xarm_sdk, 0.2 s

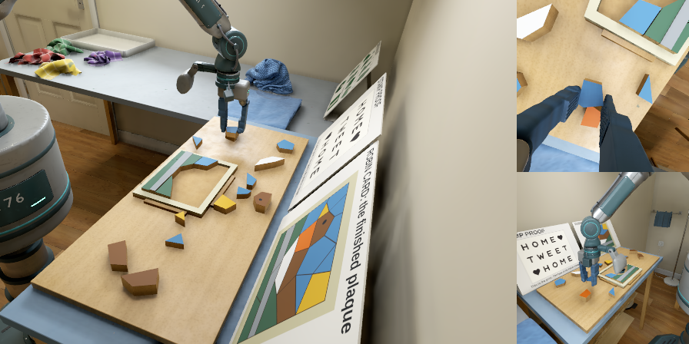R 348 517 77, 0 0 -100, -92 -39 0, 36. Camera 887 -199 554, -41 71 -58, 83 55 9
arm.set_servo_cartesian([347.9, 517.3, 77.5, 179.9, -0.1, -67.1])
arm.set_gripper_position(342)

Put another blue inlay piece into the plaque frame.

arm.set_servo_cartesian([359.8, 493.4, 76.2, 179.8, -0.3, -54.9])
arm.set_gripper_position(317)
